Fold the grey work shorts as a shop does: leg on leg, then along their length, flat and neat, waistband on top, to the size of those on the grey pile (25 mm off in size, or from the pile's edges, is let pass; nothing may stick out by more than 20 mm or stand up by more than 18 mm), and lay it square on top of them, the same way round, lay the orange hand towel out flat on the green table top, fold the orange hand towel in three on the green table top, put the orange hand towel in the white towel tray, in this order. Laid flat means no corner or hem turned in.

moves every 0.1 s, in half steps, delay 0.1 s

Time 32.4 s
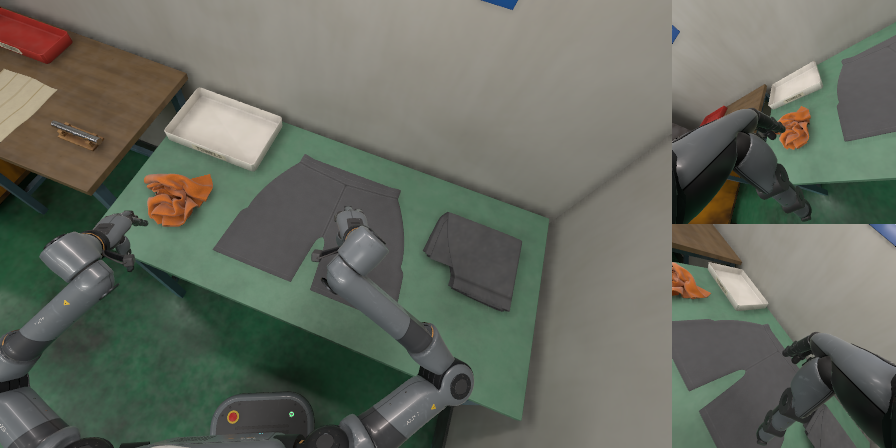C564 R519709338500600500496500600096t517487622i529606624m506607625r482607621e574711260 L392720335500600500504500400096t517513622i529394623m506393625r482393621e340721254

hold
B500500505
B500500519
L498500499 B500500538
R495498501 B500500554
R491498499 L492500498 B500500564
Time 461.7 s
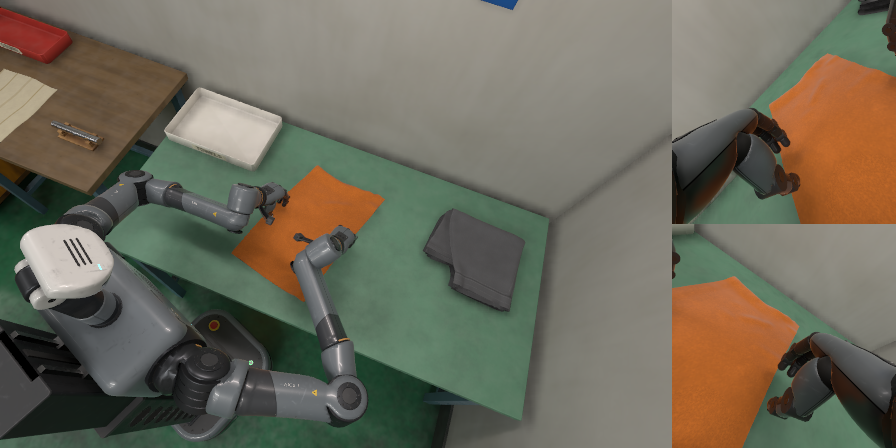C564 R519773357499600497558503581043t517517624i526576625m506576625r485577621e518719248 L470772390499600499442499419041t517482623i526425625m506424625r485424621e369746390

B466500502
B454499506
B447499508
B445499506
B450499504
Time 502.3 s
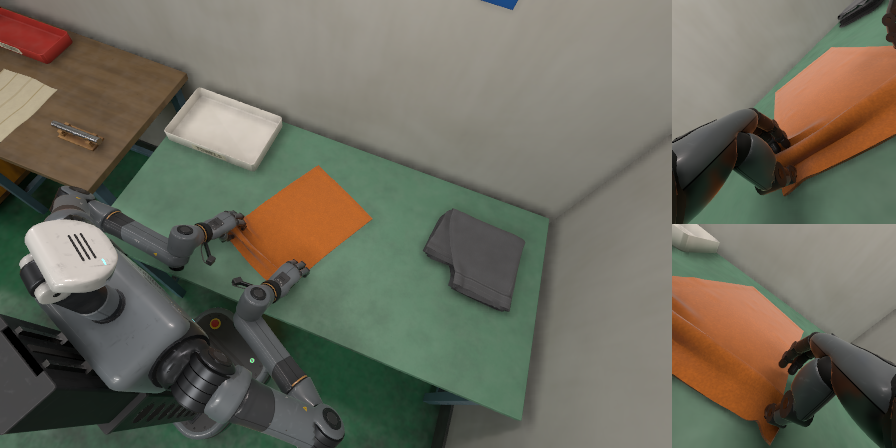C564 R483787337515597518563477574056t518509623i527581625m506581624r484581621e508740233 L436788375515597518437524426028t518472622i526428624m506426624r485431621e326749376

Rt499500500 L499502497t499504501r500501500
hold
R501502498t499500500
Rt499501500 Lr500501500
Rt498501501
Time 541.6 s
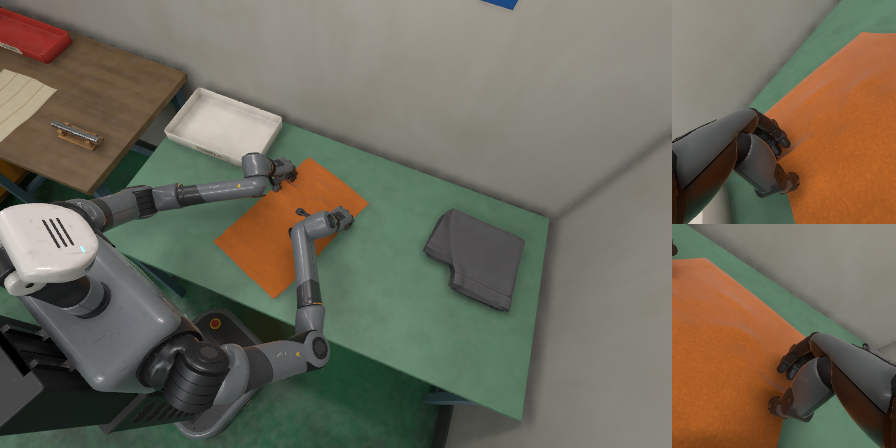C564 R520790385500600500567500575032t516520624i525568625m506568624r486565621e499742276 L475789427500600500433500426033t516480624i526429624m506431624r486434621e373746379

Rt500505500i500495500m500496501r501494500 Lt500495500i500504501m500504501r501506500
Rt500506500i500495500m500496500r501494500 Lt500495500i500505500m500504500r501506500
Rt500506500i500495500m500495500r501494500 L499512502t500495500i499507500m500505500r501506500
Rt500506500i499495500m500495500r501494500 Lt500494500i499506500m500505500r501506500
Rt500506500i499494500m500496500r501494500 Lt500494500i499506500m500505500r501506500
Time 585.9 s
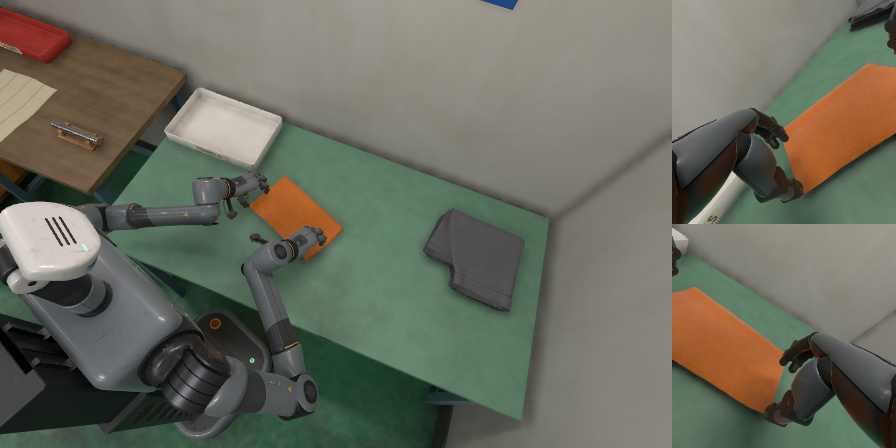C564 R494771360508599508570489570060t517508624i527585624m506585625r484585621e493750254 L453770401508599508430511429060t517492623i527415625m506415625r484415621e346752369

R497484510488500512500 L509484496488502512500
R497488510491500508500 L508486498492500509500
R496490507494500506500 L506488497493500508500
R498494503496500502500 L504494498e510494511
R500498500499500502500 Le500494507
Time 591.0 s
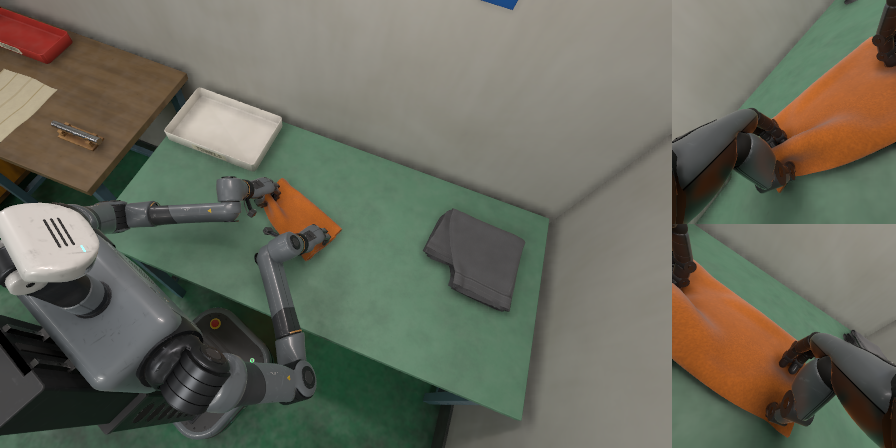C564 R498789368504600504570495571052t516512623i527580624m506581624r484580621e492751259 L460788406503600503430505429016t518463619i525432623m506429623r485427621e354753369

Rt500505500i500495500m500496500r500495500 L497512501499500502500t501489497i499513498m500510499r501509500
Rm500496500r500495500 Lt501488496i499513497m500508499r501507500
R501512498t500504500i500495500m500496501r500495500 L497512501499500502500t501487495i499514497m500508499r500505500
Rt500504500m500496501r500494500 Lt501486495i499514497m500508499r500505500
R501514498t500505500i500496500m500496500r501494500 Li499515496m500508498
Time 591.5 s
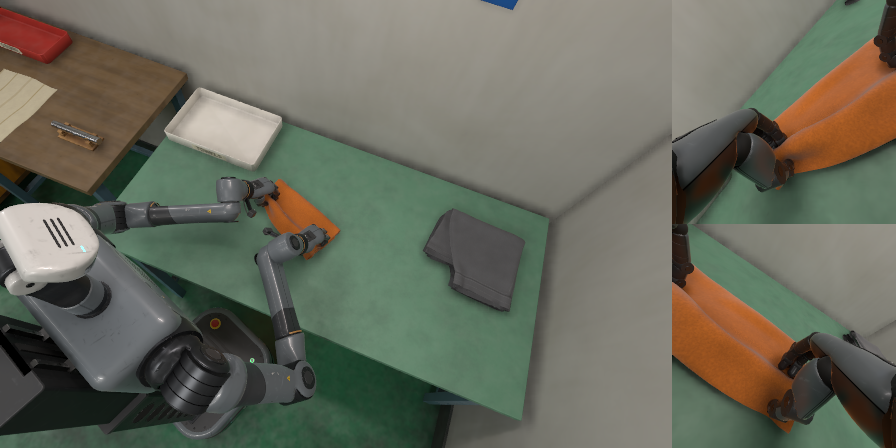C564 R498789368504600504570495571044t516516623i526576624m506576624r485573621e492751259 L461788406504600504430505429012t518463620i525435624m506434623r486436621e353753369

Ri500496500m500495500r501494500 L496514500499500502500t501484494i499515495m500509498r500504500
R499512497500500500500t500504500i500496500r501494500 Lt501483494i499516495m500509498
Rt500504500i500496500m500496500r501494499 Lr500503500
R501514498t501504500i500496500m500496500r501494499 L497514501499500502500
Rt501504500i500495500r501494500 Lt501482493i499516495m500509497r500503500
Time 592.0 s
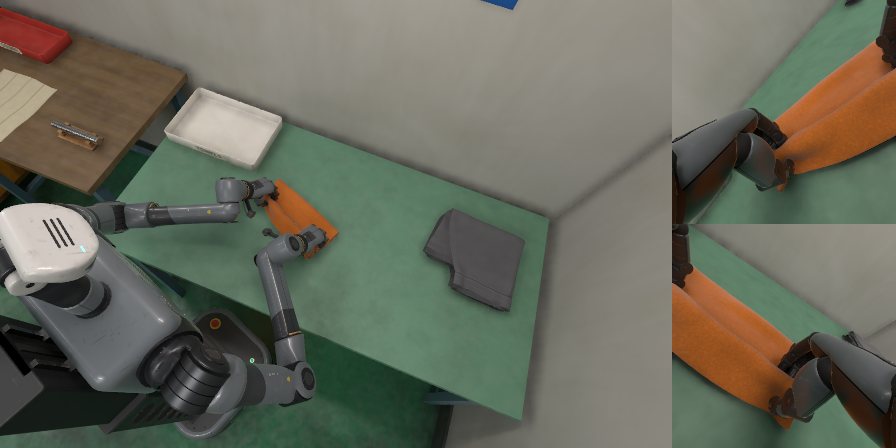C564 R498789368504600505570493571035t516520623i526572625m506570624r486565621e491751259 L460788406505600504430506429011t518463621i525436624m506435624r486439621e353753369

R501512498498502499500t500504500m500496501
Rt500505500i500495500r500495500 L497514501499500502500i499517495m500509497
R501514498500500500500i500495500m500496501r501493499
R501514498500500500500t500505500i500495500m500495500 L496514500499500502500m500510497
Rt500505500i499494500m500495500r501494499 Lt502480492i499517494r500502499
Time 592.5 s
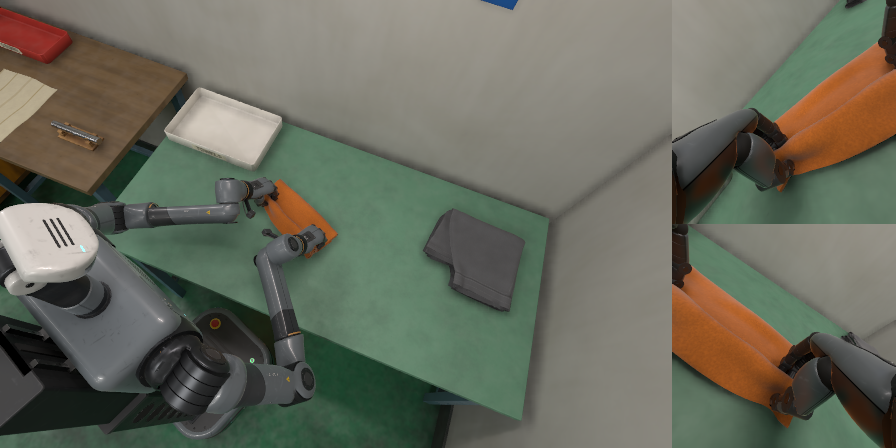C564 R498789368506600506570492571025t516524624i525566625m506564624r487557621e491751258 L460788406506600505430508429010t518463621i525436625m506436624r486441621e352753369

Rt500506500i499494500m500495500r501494500
Rt500506500i499493499m500495500 Lr500503500
R501514498t500502500i499492499m500495500r501494500 Lm500510497
Ri499492499m500495500r501494499
R501512498m500500499 Li499518494
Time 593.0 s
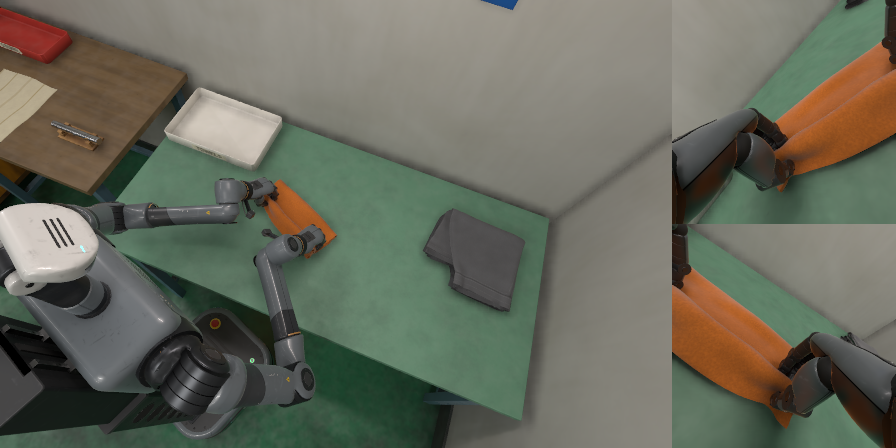C564 R498789368506600506570491571020t516523624i525560626m506559625r487550622e491751258 L460788406506600505430508429010t518463621i525436625m506436625r486442622e352753369

Rt501516497i499493498m500497499r500502499
R500514496t503527492i499488495m500494497
Rt504535488i499483493m500491497 Lm500510496
Lt502479492r500502499
hold
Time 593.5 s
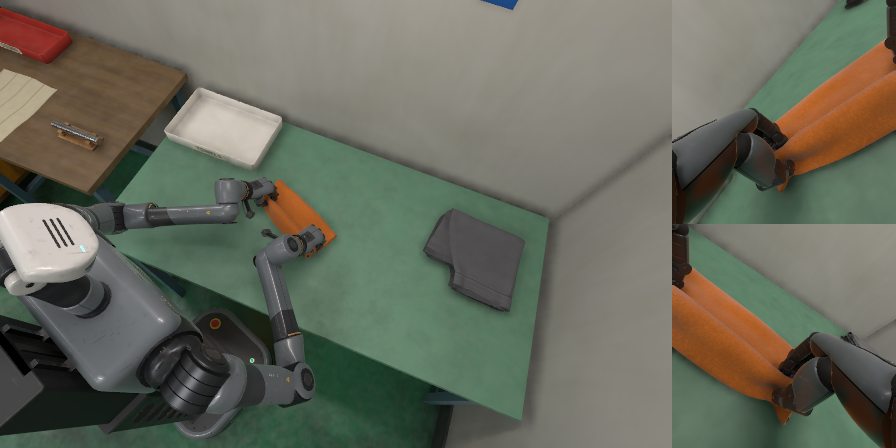C564 R498789367506600506570491571011t516531623i524558625m506560625r487554621e491751258 L460788406506600505430508429010t518463621i525437625m506436625r486442621e352753369

Ri499484493m500490496r500498499
Rt504529488i499483493m500489496
R503510499 L497512501
R503504499 L499506502m500511496
R503500499r500498500 L499500502499500502500
R503496499t504529488 L501496503
R504488500t504530488r500497500 L501488503t502478491i498518493
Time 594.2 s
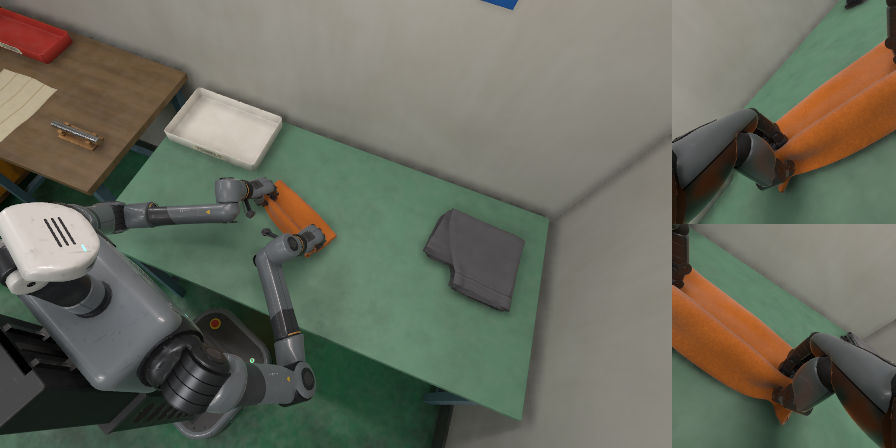C564 R498788368505600505570492571010t516531623i524557625m506559625r487553622e491751258 L460787406505600505430507429010t518464622i525437625m506437625r487443621e352753369

R503484502 L502482504r500502500
R502478504m500490496 L504476505502500501500
R502474504501502498500i499483493 L506472506503500499500
R504470505 L508468509
R505468507501502498500 L509466512502502497500
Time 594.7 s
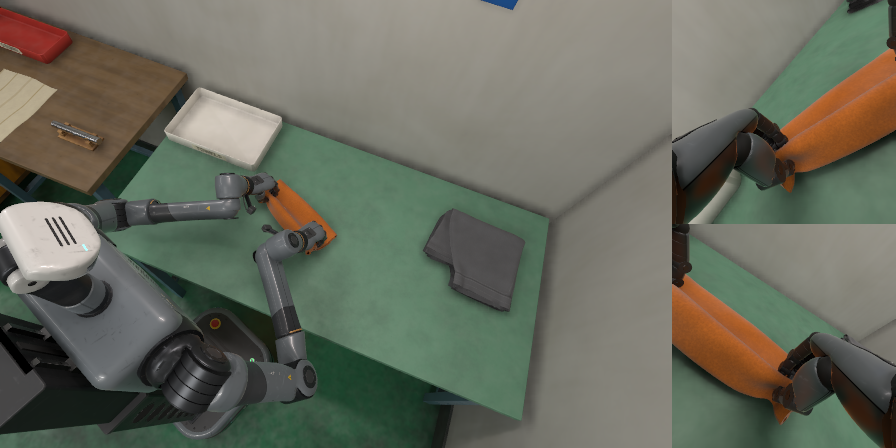C564 R499782368506600506571492570010t516531623i524557625m506558625r487553622e492751260 L462780408505600506430508429010t518463622i525437625m506437625r487443622e354752371

R509464512502502497500 L514464515504504498500
R512462516502504497500m500489496 L518462520504504498500
R516460521504504498500 L522460526505504496500
R519458523505504496500 L524458530503504495500
R520456525503504495500i499482493r500497499e515484530 L526456531503504495500
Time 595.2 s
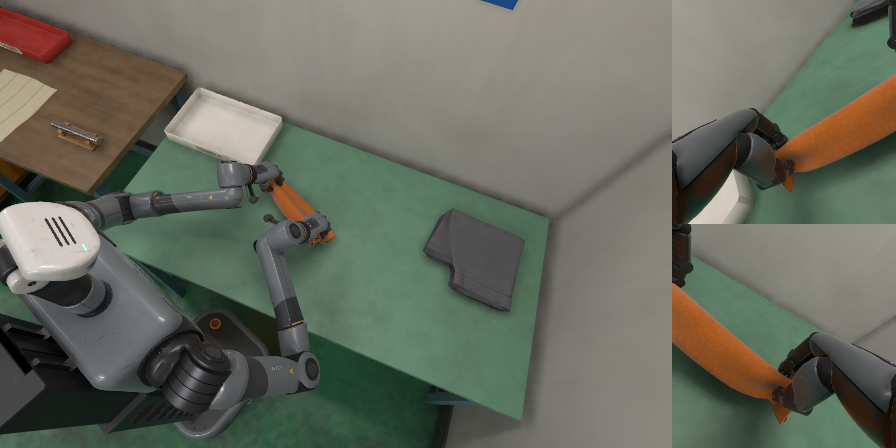C564 R503771373509599508573487568010t516531623i524557625m506558625r487553622e494749266 L467770414509599508428512432010t519463622i525437625m506437625r487443622e359749376

R521454528503504495500 L526454534505504496500
R521454528505504496500t504531488 L526456534505504496500
R519456527505504496500m500489495 L526456534505504496500
R519458527505504496500r500497499 L525456533504506493500
R517458526503506495500 L523458532504506493500
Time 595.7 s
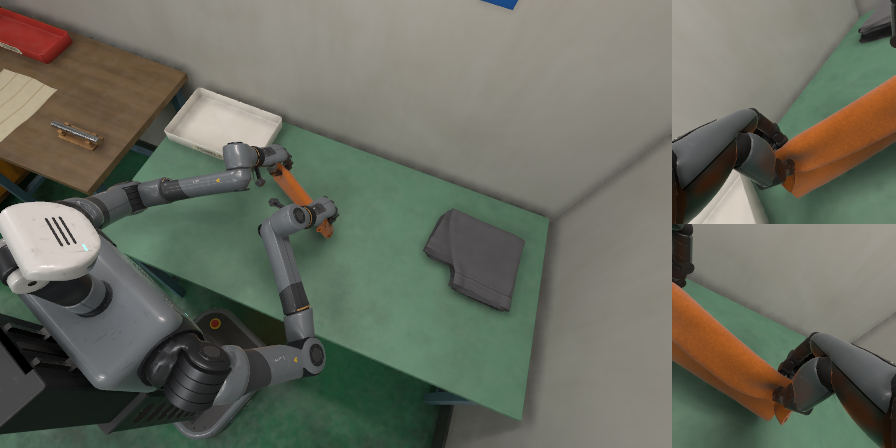C564 R509758382514598512575482564010t515531624i524557625m506558626r487553622e497745275 L475757423514598511425518436009t519463622i525437625m506437625r487443622e366744382

R515460525503506495500 L520462533505504496500
R515462525505504496500r500496498 L521462531505504496500
R515466522504504498500i498482492m500488495 L521466528502504497500
R513468521502504497500t505531488 L517470526502504497500
R511472520502504497500 L515474522502504497500e512480516
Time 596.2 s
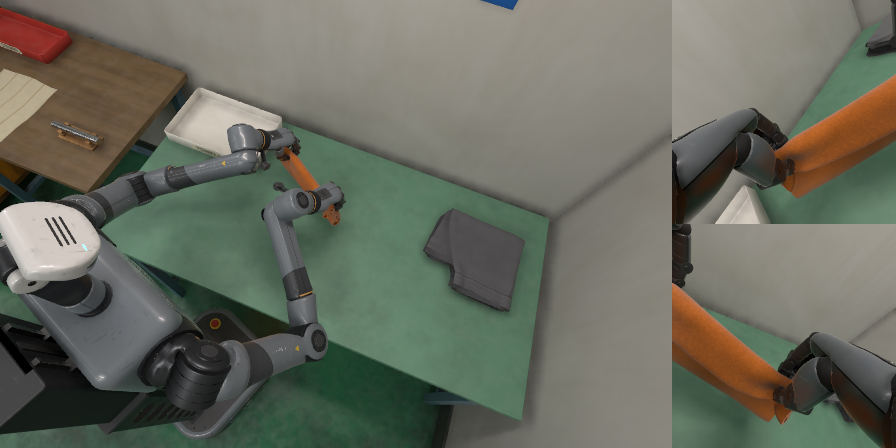C564 R513749388518597513577478560010t515531624i524557625m506558626r487552622e498740283 L481748431517598513423521440009t519463622i525437625m506437625r487443622e372739386

R508476518 L513476521502504497500
R507480516502502497500i498481492 L512480519502502497500
R507482511502502497500 L510482515504502498500
R507486508503502499500 L507486511
R505488507503502499500 L506488510502502497500
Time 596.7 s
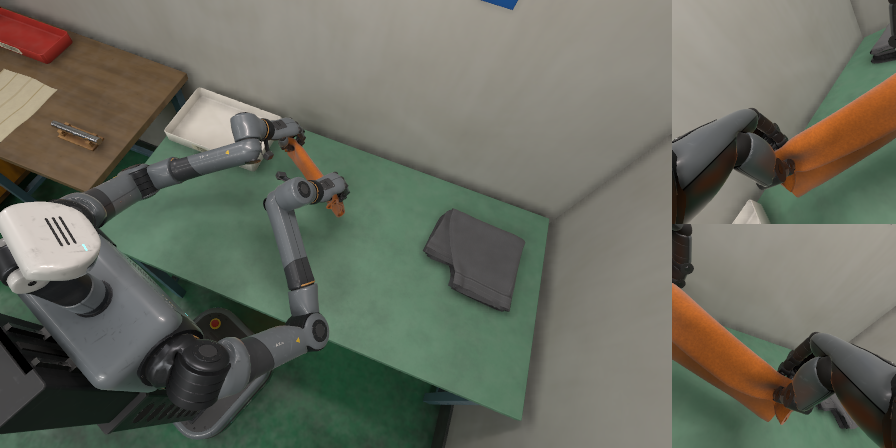C564 R515745392520597514577476558010t515531624i524557625m506558626r487552622e498738287 L484744435518597514422523441009t519463622i525437625m506437625r487443622e375735389

R504490509 L507490508
R503490506e505488507 L505492507
R502494504 L504494505
hold
hold
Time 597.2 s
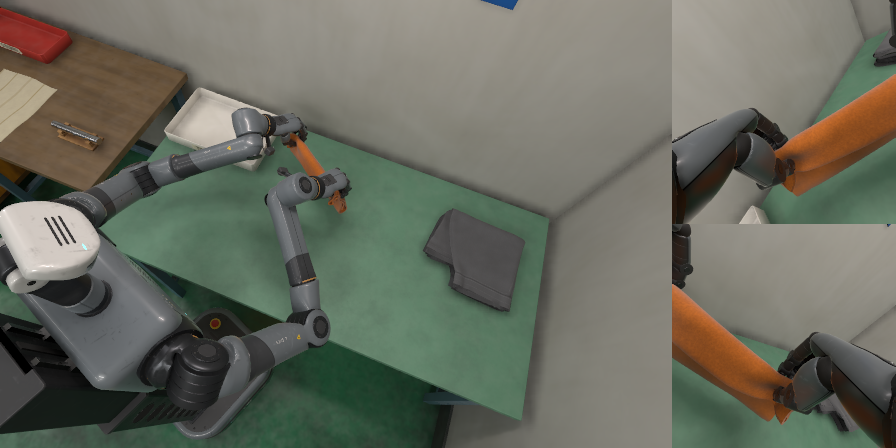C564 R516743393520597514578475558010t515531624i524557625m506558626r487552622e499736289 L485742437520597515422525442009t519463622i525437625m506437625r487443622e376734390

hold
hold
hold
B500500501
B502500508
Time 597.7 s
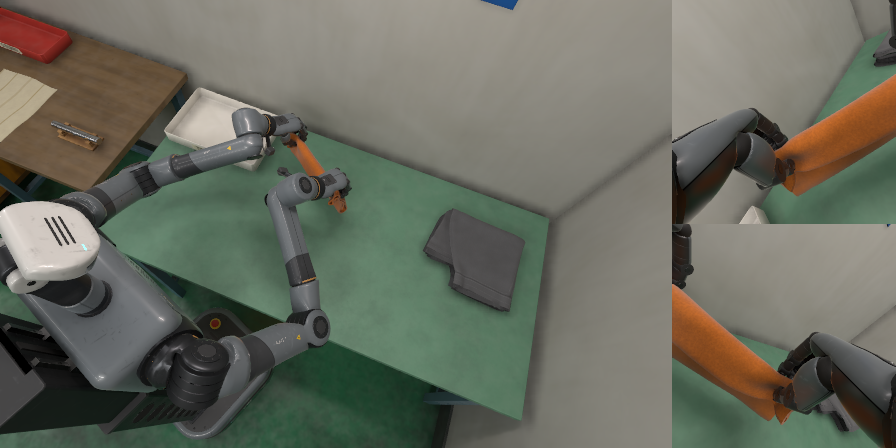C564 R516743393520597515578475558010t515531624i524557625m506558626r487552622e499736289 L485742437520597515423525442009t519463622i525437625m506437625r487443622e376734390

B506500521
R498500503 L498500503 B510500537
L496502507 B513501551
R495500504 L494502506 B515501562
R496498502 B517501568
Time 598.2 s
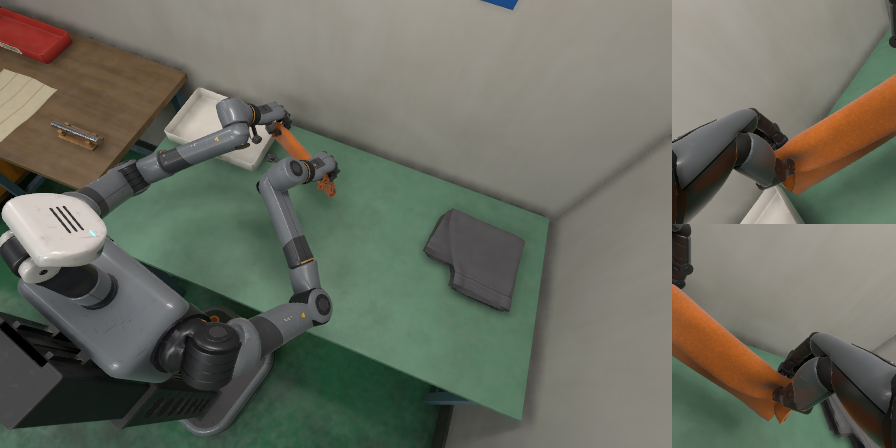C564 R501743414518597517568475568010t516532624i524557625m506558626r487552622e500736308 L464742453517597517432524431009t518463622i525437625m506437625r487443622e363734390

Rt504531487 B519501572
R498498499 L498498499 B520501575
Rr500497499 B519501574
Li498519493 B518501570
Lr500502499 B517501564
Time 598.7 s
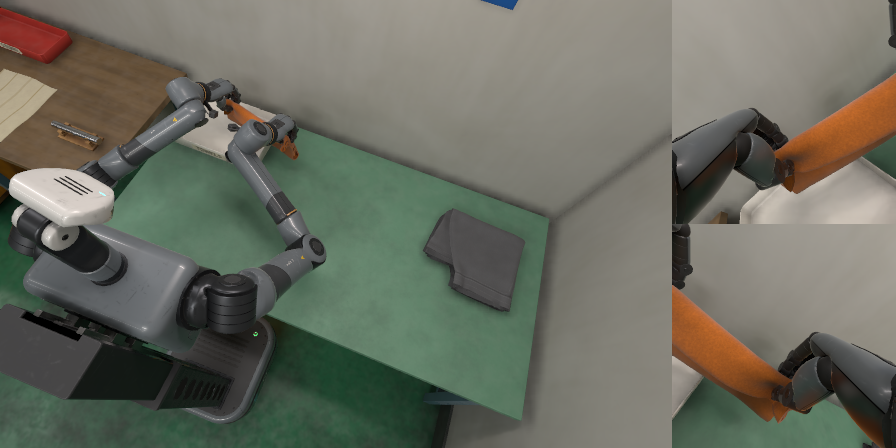C564 R463743450512597522546475585009t518532624i524557625m506558626r487551622e493736344 L416742476512597522454525414009t517463622i525437625m506437625r487443622e340734387

B515501555
R504500498 L504498498t503478491m500511496 B511501543
B507501529
R505498496 B504500514
R505496496 L505498496m500512495
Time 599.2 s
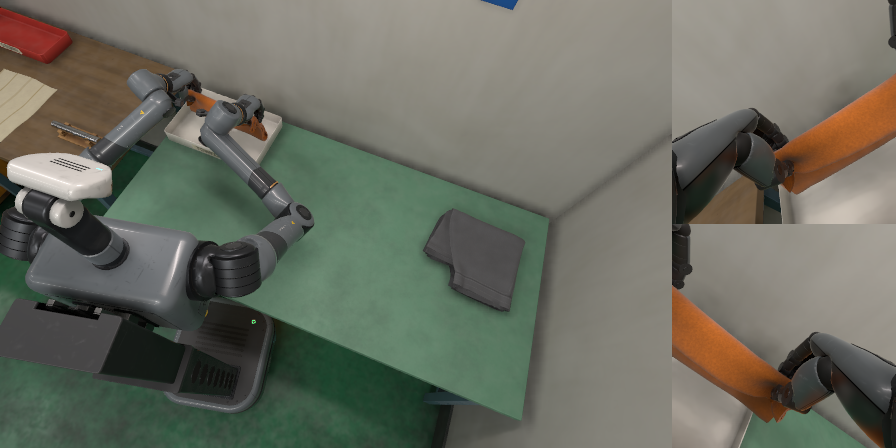C564 R445743460510597523535475590009t519532624i524557626m506557626r487550621e486736362 L395742481509597523465525410009t516463622i525438625m506437626r487444622e329734382

L505498499
R503500499
hold
hold
hold
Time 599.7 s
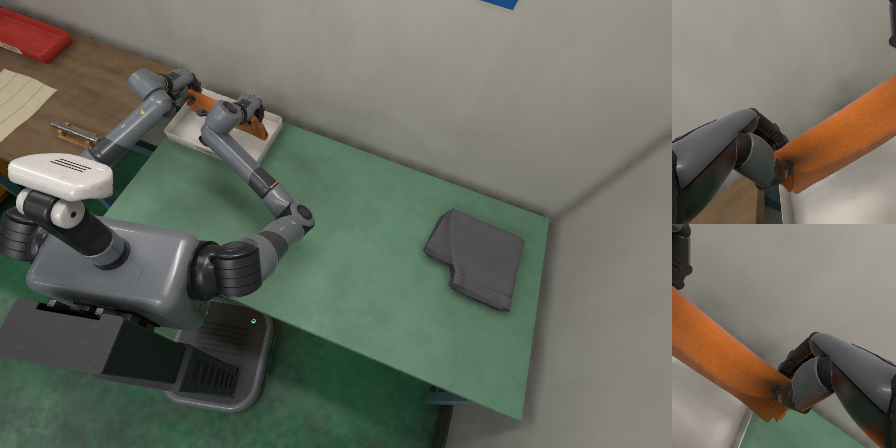C564 R446743460510597523536475590009t519532624i524557626m506557626r487550621e487736362 L397742481509597523465525410009t517463622i525438625m506437626r487444622e329734383

hold
hold
hold
hold
hold
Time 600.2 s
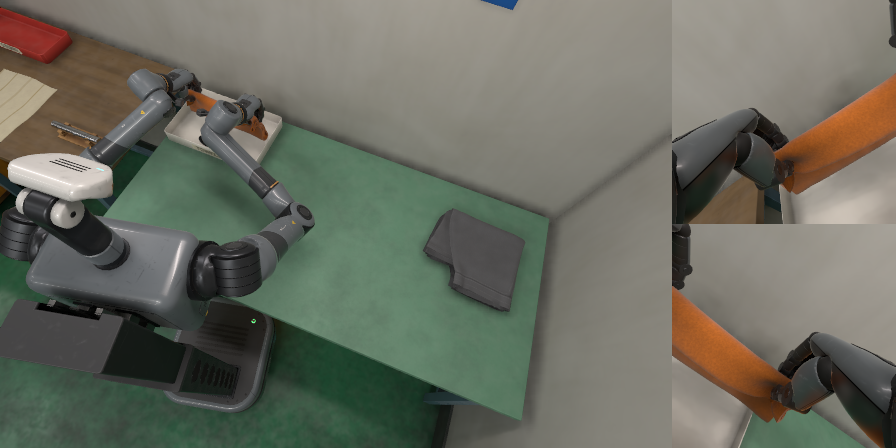C564 R446743460510597523536475590009t519532624i524557626m506557626r487550621e487736362 L397742480509597523465525410009t517463622i525438625m506437626r487444622e329734383

hold
hold
hold
hold
hold
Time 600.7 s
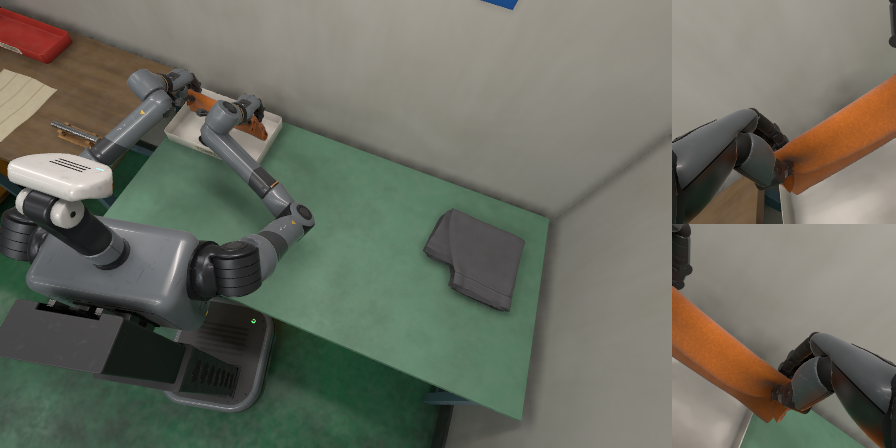C564 R446743460510597523535475590009t519532624i524557626m506557626r487550621e487736362 L396742480509597523465525410009t517463622i525438625m506437626r487444622e329734383

hold
hold
hold
hold
hold
hold
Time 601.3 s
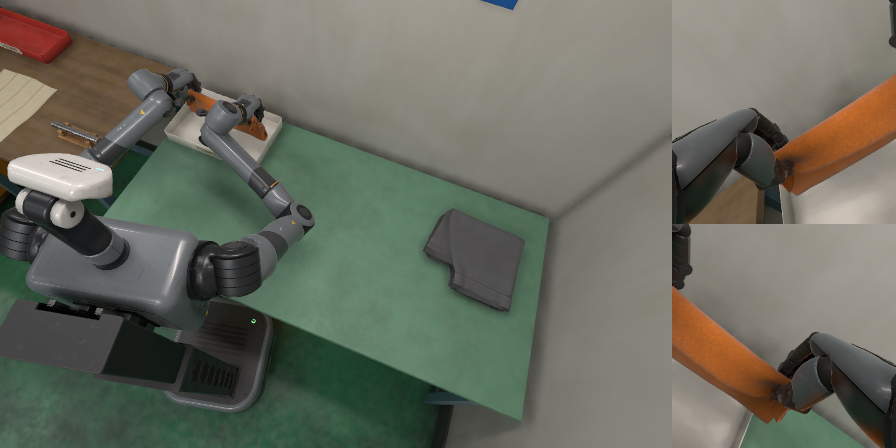C564 R446743460510597523535475590009t519532624i524557625m506557626r487550621e487736362 L397742480509597523465525410009t517463622i525438625m506437626r487444622e329734383

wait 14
R498500508 L498500508
R494500518 L494500518
R492500521503500499500 L494500522503500499500
R492500521 L492502521
R494502522 L494502522503500499500
R494502522 L494500522503500499500
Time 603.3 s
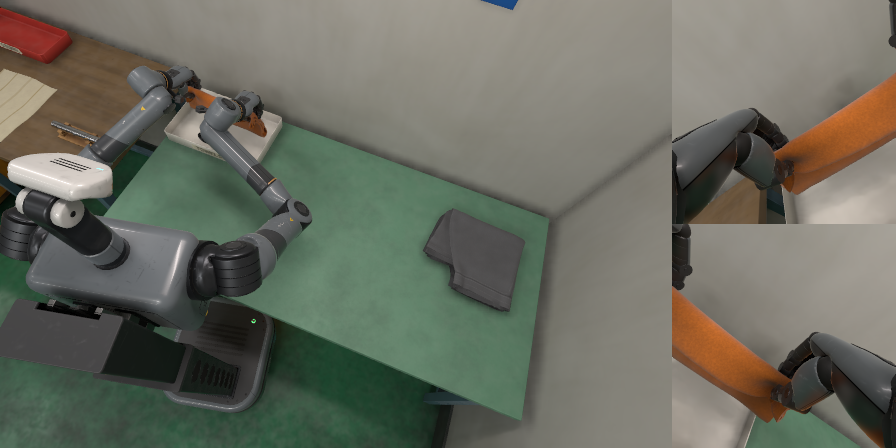C564 R445743465510597524536474590009t519532624i524557626m506557626r487550621e484734365 L395743485509597524465526410009t517463622i525438625m506437626r487444622e331732384

R493504524503500499500 L495502525504500498500
R494506526 L494504526
R493506528503498499500 L495506529503500499500
R495506529503498499500 L496506530504500500500
R496508530505500499500 L496506530
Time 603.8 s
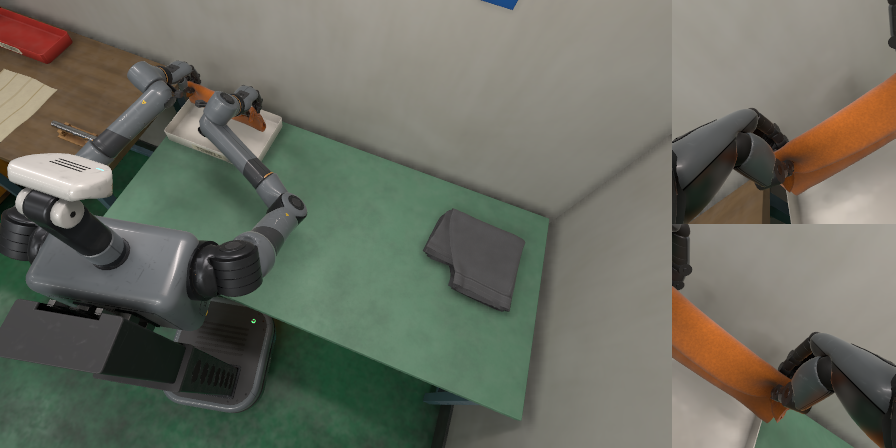C564 R443745473511596526535472589009t519532624i524557626m506557626r487550621e480732368 L394744494510596526465528411009t517463622i525438625m506437626r487444622e333730387

R497510533 L497508533504502498500
R497512533503500499500 L496508535505502499500
R498512536505500499500 L496512535505500499500
R501516538 L501516538505500499500
R505522540505500499500 L505522540505500499500
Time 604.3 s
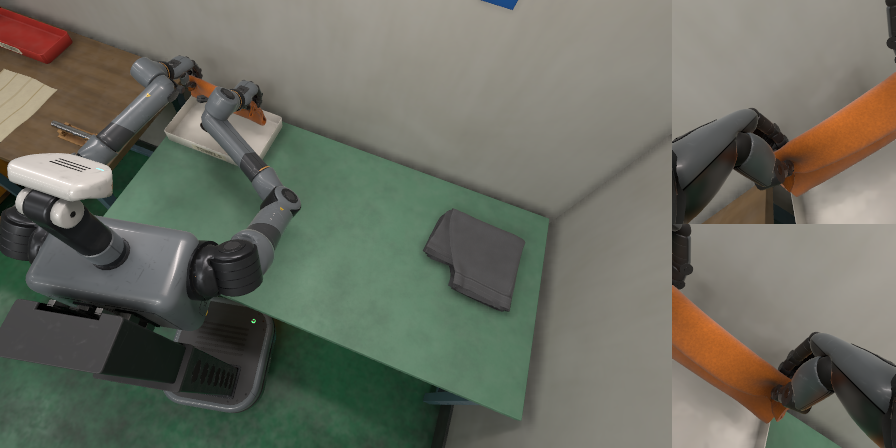C564 R443748482512595529536469588009t519532624i524558626m506557626r487550621e475729372 L393746502512595529464531412009t517463622i525438625m506437626r487444622e338727390

R511528541507500500500 L511526541506500497500
R514534540508498498500 L514534540506500497500
R514536536506498497500 L514538536508498498500
R512542530506500497500 L512542530508498498500
R507548523 L508548521
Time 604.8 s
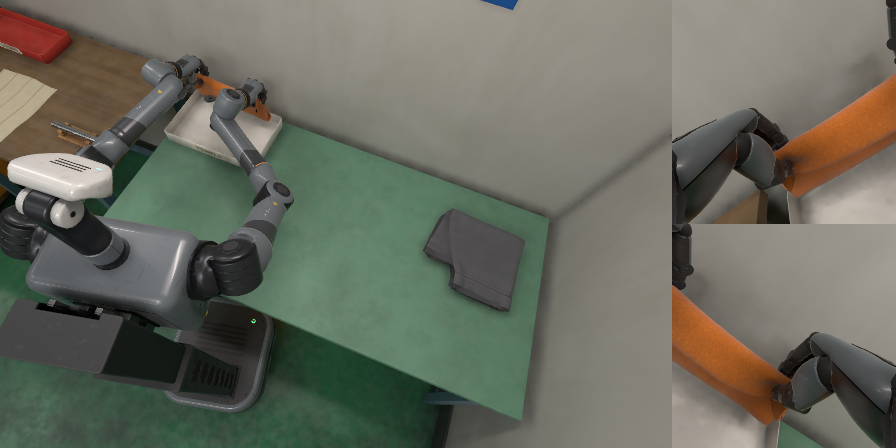C564 R446758493514593534535464586009t519532624i524558626m506558626r487550621e470727374 L397756514514593534465537414009t517463622i525438625m506437626r487444622e349723393

R504552514502500501500 L504552514
R499548497494500503500m500488494e491502499 L498548499494500503500
R496542484485500505500e498502499 L495542485485500505500
R491534476482498508500 L493532477483500506500
R488530472482498508500 L491528472482500508500
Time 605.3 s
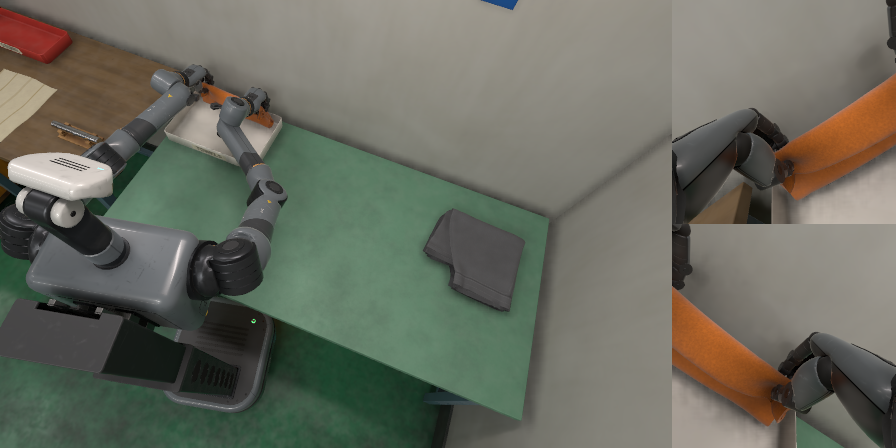C564 R446769492511596527536470589009t519532624i524558626m506557626r487550621e467728374 L397768514511595528465530411009t517463622i525438625m506437626r487444622e355721394

R490522473482500508500 L488522472482500508500
R490518473480500507500 L490520473480500507500
R491516476480500507500 L491516476480500507500t503477490
R491518476483500506500 L491514476482500508500
R491516476483500506500t502532487 L491514476484500507500r500502500
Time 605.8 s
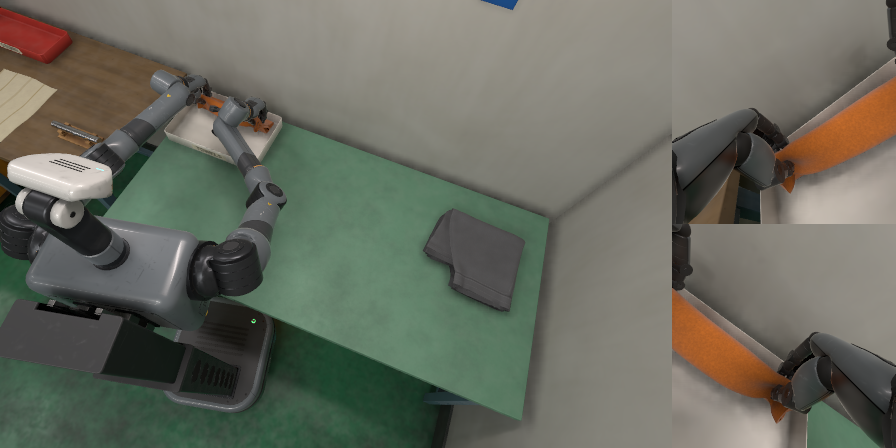C564 R443775485504599511537489592009t519532624i524557625m506557625r487550621e466729373 L394774506504599511463511408009t516464622i525439625m506438625r487444621e354721394

R491514476483498506500 L491514476485500505500
R491512476484498507500 L491514476485500505500
R491512476485500505500r500498500 L491512476485500505500
R493512477486500504500 L493512477485500505500t504476490
R492512479488500505500 L492514479488500505500
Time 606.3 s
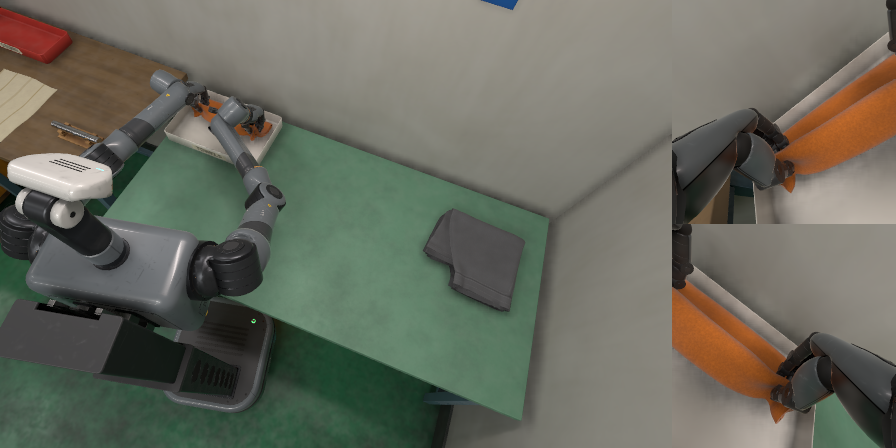C564 R440780478499600496537505593009t518531624i524556625m506556625r487549622e466730373 L391778499498600496463496407009t516465622i525439625m506438625r487445622e353722394

R493516480496500502500 L493518480
R494520483503500499500 L494520483503500499500i499518494
R497520489505500499500 L495518488506500497500
R498514496506500497500 L497514494506500497500t504475490
R499512497506500497500 L498510499506500497500m500511496r500502499
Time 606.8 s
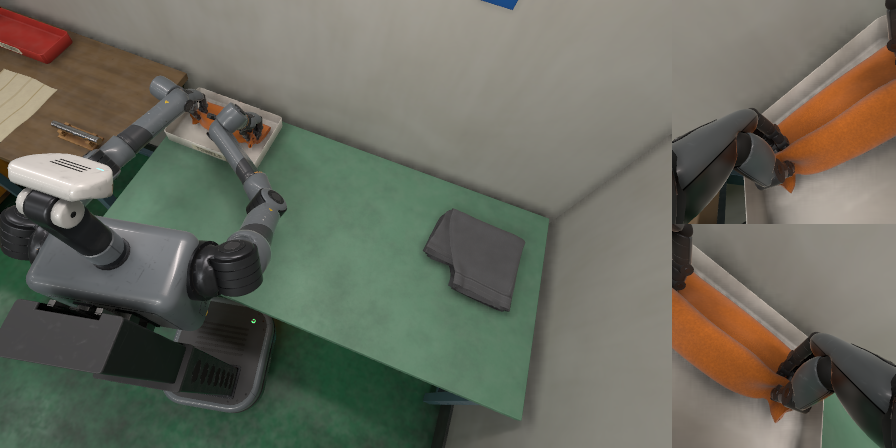C564 R438784474499600497537503593009t518531624i524556625m506556625r487549622e467734370 L389783495499600497463497407009t516465623i525440625m506438625r487445622e348728391

R499508497508500498500 L500510500506500497500t504474489
R501508498508500498500 L499508497508500498500
R500506500506500497500 L499504497508500498500i499518493m500511495
hold
Ri498481492 L500502500
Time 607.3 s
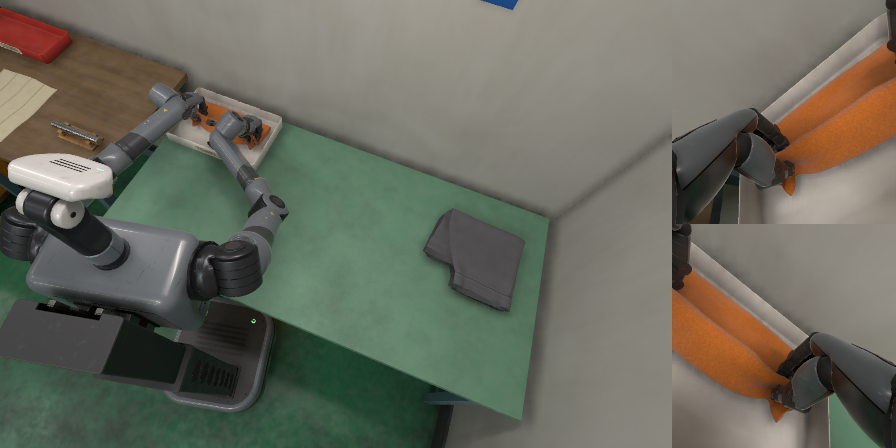C564 R438786474501600503537497593009t518531624i524556625m506556625r487549622e468736368 L389784495501600503463503407009t516465623i525440625m506439625r487445621e345731388

hold
hold
Rm500489495 L500500500
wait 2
R502502501 L502502501
hold
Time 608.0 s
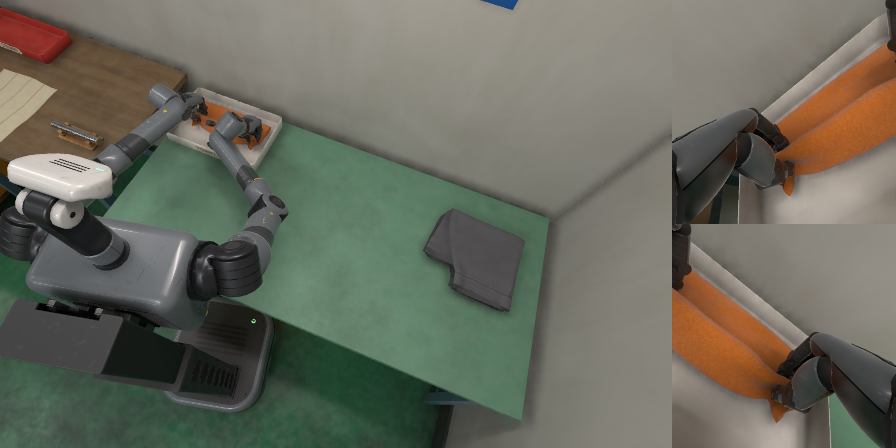C564 R438786474501600503537497593009t518531624i524556625m506556625r487549622e468736368 L389785495501600503463503407009t516465623i525440625m506439625r487445621e346731388

hold
hold
R500502500503500499500t501527490i499485494m500493497r500502500 L500502500503502499500t503478492i499514495m500508497r500499500
R501504498505500499500t499506498i501505500m500510500r499514502 Lt501499500i500496500m500493500r499490501
R501504498505500499500t498479500i502525500m500525500r497531502 L500504500505500499500t500523502i502481501m500481500r497472501
R500504500505500499500t498470500i503529500m500527500r497533500 L500504500506500497500t500532501i502476500m500477499r497469500
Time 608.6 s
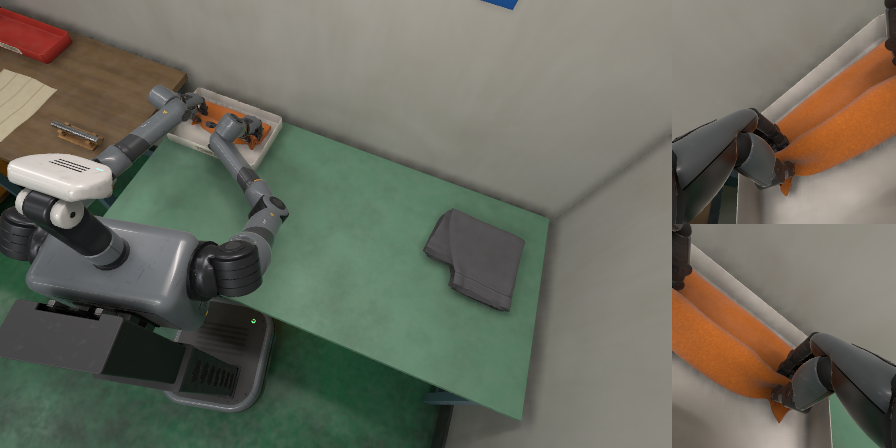C564 R438786474502600506537494593022t517528624i525566626m506568626r486564624e469737367 L389785495502600506462506408023t517471624i525432626m506430626r486433623e345732388

R500504500t499470499i502525499m500523499r498522498 L498504499t500532499i502476499m500482499
Rt500486498i501515498m500519497r499509498 Lt500515498i502480497m500483498r499489498
Rt500497499i501506499m500514497r499507498 Lt500504499i501492498m500492499
Rm500508499 Lt500499500i500499500m500497500
R498502499m500498501 L500502500i500503501r500499500
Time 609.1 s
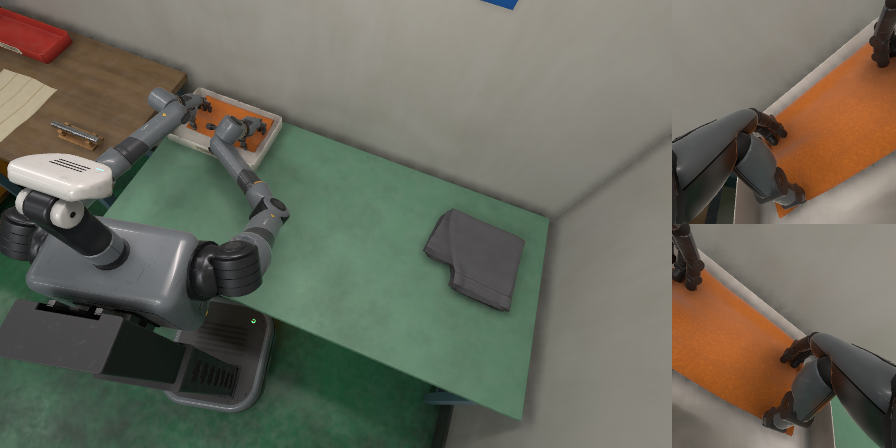C564 R439787474503600507537492592076t516502623i528591625m506598623r484590621e469737367 L389786495503600507462508408074t517498623i528407624m506408624r484410621e344733387

R499502497i500499500m500494501 L499502497
R498504496m500494501 L499504495m500501500
R499504495 L499504495
R499506495 L498504496
R499506495 L498504496i500501500
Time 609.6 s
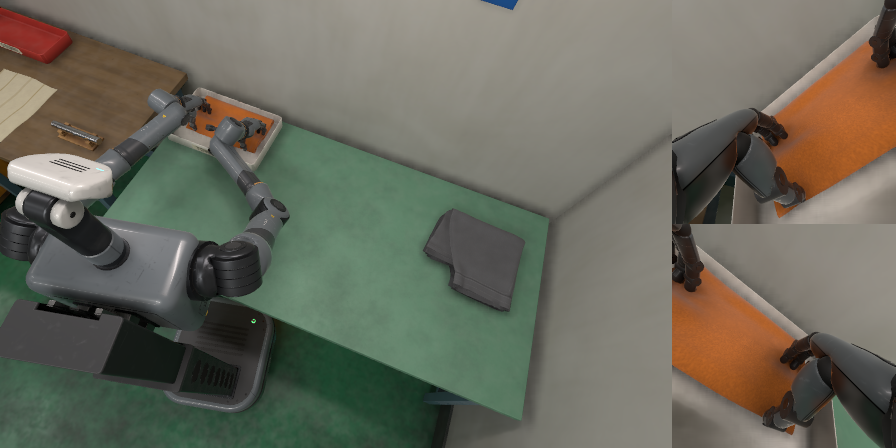C564 R438788473503600508537492592072t516503623i528591625m506592624r483591621e469738366 L389787494503600507462508408072t517498623i528408625m506408624r483409621e343734386

Rm500498500 L499504495
R498504496 L499504495
R499504495 L499504495i500501500
R499506495497500501500t501500500 L498506496497500501500
R499506495m500498501 L498506496
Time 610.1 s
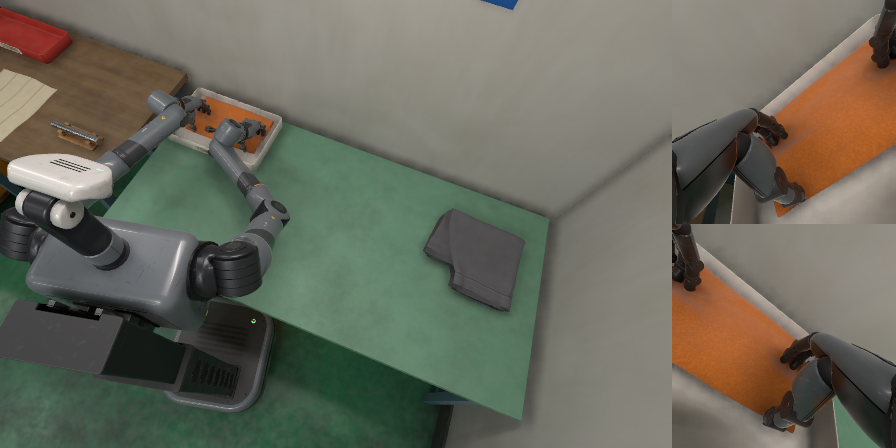C564 R438788472503600507537492592072t517503623i528591625m506592624r483591621e469739365 L389787493503600507462507408072t517497623i528409625m506408624r483409621e342735386

R498504496 L499506495
R499506495 L497506494i500501500
R497506494m500497500 L497508494t501500500m500501500
R497506494497500501500t500499500 L499508495
R499508495 L499506495497500501500
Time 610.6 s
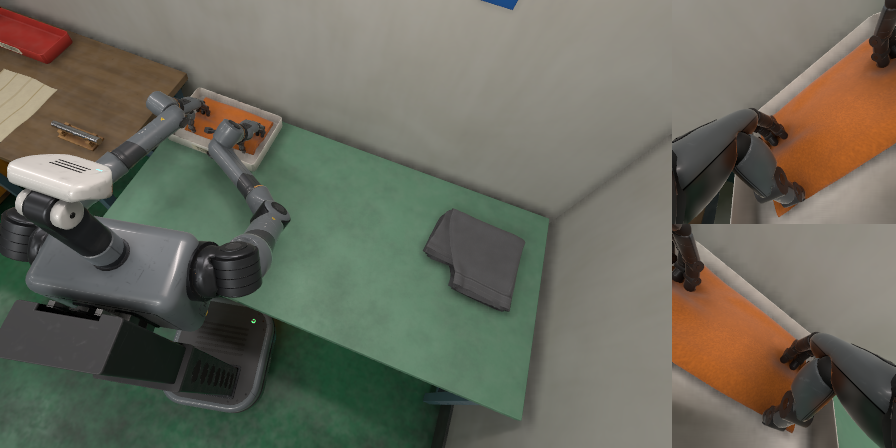C564 R437788471503600507537493593072t517503623i528591625m506591625r483591621e469740365 L388787492503600507462507408071t517497623i528409625m506409624r483409621e341736385

R498508496m500497500 L496508495m500502501
R499508495 L496508495t500501501
R499508495 L497508494i500502500
R499508495496500502500 L497508494
R499508495t499499500 L496508495497500501500t500502500
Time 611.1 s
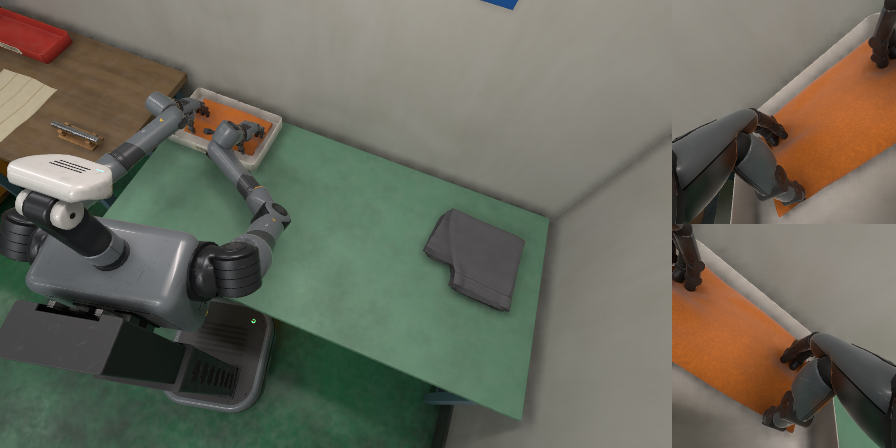C564 R437788470502600507537493593072t517503623i528591625m506591625r483591621e470740364 L388787490503600506462507408070t517496624i528409625m506409625r483409621e340736384

R499508495t499499501 L496508495t500501500i500503501m500501500r500504500
R499508495m500497500 L496510495t500496500i500505501r501506500
R499508495 L496508495t500493500i500506500m500502499
Rt500498500i500499500m500498500r500499500 L498508496t500493500
R501508498t500503500i500496500r500495500 Li500504500m500503500r500502500
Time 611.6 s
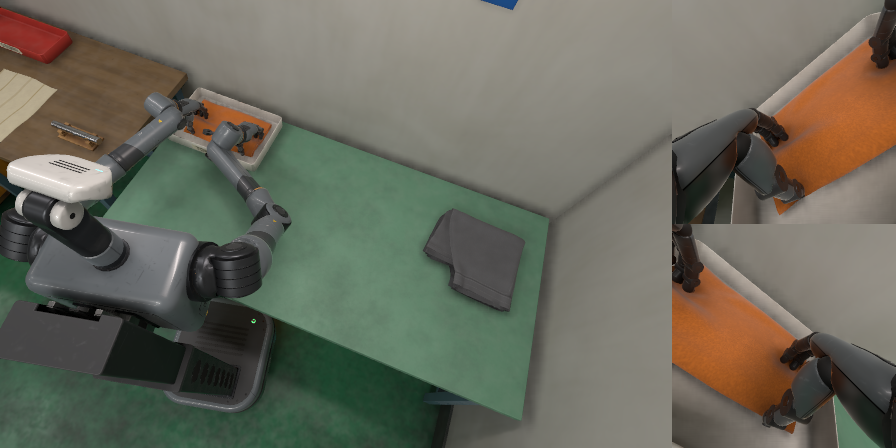C564 R436788468502600506537493593072t516502624i528591625m506591625r483591621e470741363 L387787489503600506462506408063t517492624i527414625m506411624r484415621e339737383

Rt501508500i500494500m500497500 Li500504500m500503500r500504500
Rt501513500i499492501m500496500 Lt500500499i500503500m500503500r500504500
R500508500t501509500m500496500r500497500 L498508499r500504500
Rt500504499i500495500m500496500r500495500 Li500502500m500502501r500503500
Rt500500499m500495500r501494500 Li500503500m500503500r500503500
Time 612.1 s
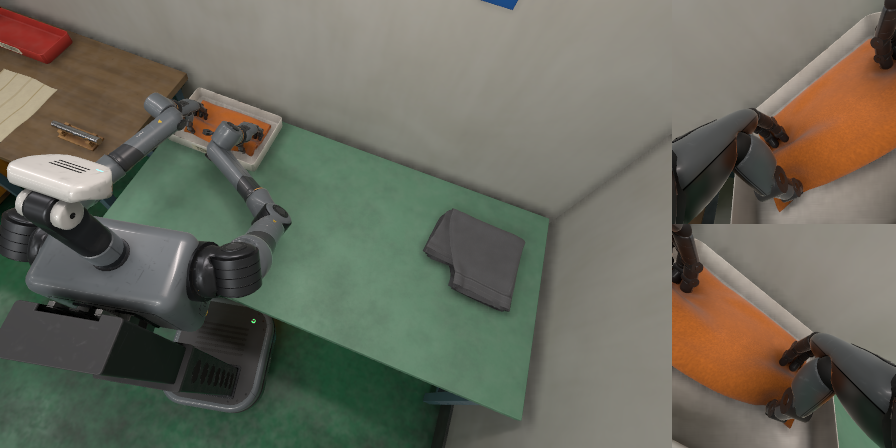C564 R436788468502600506537493593056t517513624i527584625m506587624r484583621e470741363 L387787489503600506462506408059t517491623i527415625m506414624r484420621e339737383

Ri500496499m500495500r501494500 Lm500503500r500503500
Rt500501500i500495500m500495500r501494500
Rm500495500 Lt500499500i500503500m500502500r500502500
R501506498r500496500 L500506500
R501500498i500497500r500497500 L498502499
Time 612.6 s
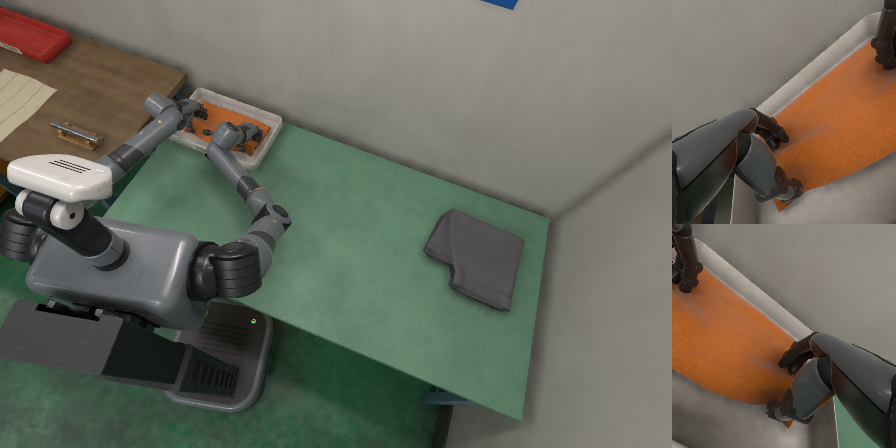C564 R436788468502600506537493593051t517514624i527580625m506581624r485576621e470741363 L387787489503600506462506408057t517490623i527417625m506416624r485422621e339737383

R501496498r500497500 L498494499m500502500r500501500
R501488498t499500500m500498501 L498488499r500502500
R501480498i500498500r500498500 L499482497
R499474497m500498500 L499474497499500502500i500501500
R498470499r500498500 L501468498i500498500m500499500r500497500
